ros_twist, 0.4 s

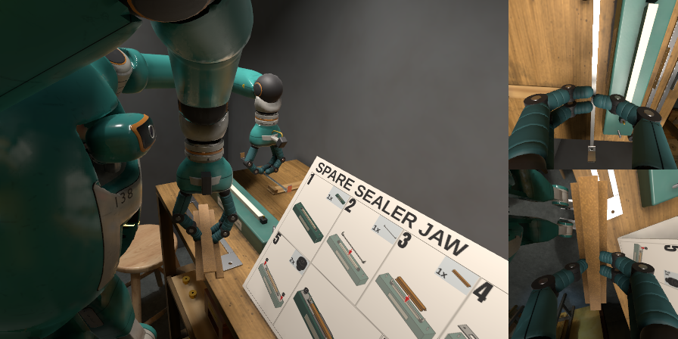R 290 -60 147, 0 0 -100, 98 18 0, 13, tips 0 -15 145, 12 14 145, -12 14 145. L 408 270 108, 1 0 -100, -88 -48 -1, 0, tips 0 8 129, 12 -8 130, -12 -7 130. Base. Camera 352 -518 486, 4 91 -42, 100 -2 5

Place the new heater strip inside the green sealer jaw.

right_twist: {linear: {x: 0.000, y: 0.000, z: 0.000}, angular: {x: 0.00, y: 0.00, z: 0.00}}
right_gripper: {position: 0.000}
right_thumb: {thumb_x: 0.000, thumb_y: 0.000, thumb_z: 0.000}
right_index: {index_x: 0.000, index_y: 0.000, index_z: 0.000}
right_middle: {middle_x: 0.000, middle_y: 0.000, middle_z: 0.000}
left_twist: {linear: {x: 0.052, y: -0.079, z: 0.001}, angular: {x: 0.00, y: 0.01, z: -0.19}}
left_gripper: {position: 0.000}
left_thumb: {thumb_x: 0.000, thumb_y: 0.001, thumb_z: 0.003}
left_index: {index_x: 0.000, index_y: 0.000, index_z: 0.000}
left_middle: {middle_x: 0.000, middle_y: 0.000, middle_z: 0.000}
cmd_vel: {linear: {x: -0.004, y: 0.002}, angular: {z: 0.189}}
